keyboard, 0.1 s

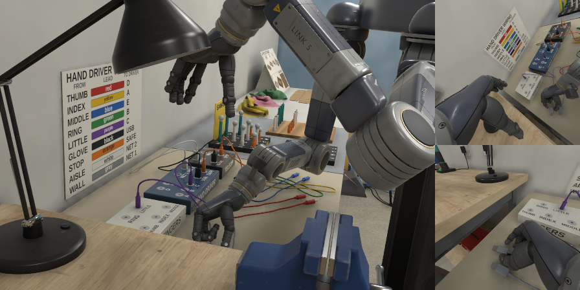R 17 480 862, 0 79 -62, -100 1 1, 13, tips 15 27 125, 15 67 126, 7 44 74, -10 40 66, -21 39 60. L -9 162 813, -5 100 -2, 70 2 -71, 96, tips 15 12 123, 21 -106 124, 4 -106 125, -13 -107 122, -28 -104 102. Base. Camera 500, 2 28 96, 100 -6 0

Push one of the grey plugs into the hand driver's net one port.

R> f2 x1
